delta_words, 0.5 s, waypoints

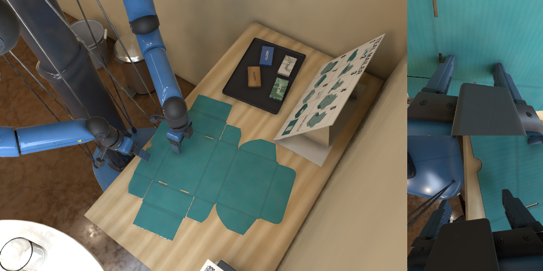R -295 1084 508, 31 95 5, 88 -27 -40, 90. L -127 1098 562, 0 100 0, -44 0 -90, 70. Base. Camera 1912, -4 88 47, 100 4 0

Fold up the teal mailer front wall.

R right 0 L right 26 down 1 near 13 ccw 2 tipleft 1 open 1 B500500500
